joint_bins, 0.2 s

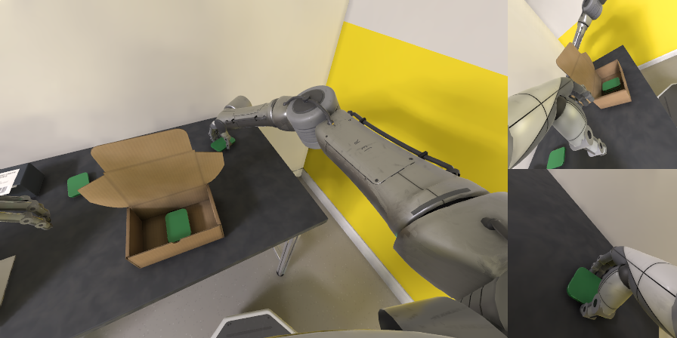R joints 85 14 -105 46 104 -26 8, 827 30 866, 0 0 -100, 76 65 0, 61, tips 12 11 134, 25 87 135, 7 88 135, -12 89 131. L joints 65 126 -99 123 -27 39 90, 363 437 1063, 4 -8 -100, -57 82 -9, 87, tips 10 0 134, 25 -103 135, 6 -103 136, -11 -104 132. Torso joints 756. Base. Camera 133 -9 1453, 66 -10 -75, -15 -99 0

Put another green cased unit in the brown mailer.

129 129 128 129 128 128 129 113 128 128 128 128 128 128 128 128 128 128 128 128 128 128 128 128 128 128 128 214 128 128 128 128 128 128 128 128 128 128 128 128 128 128 128 128
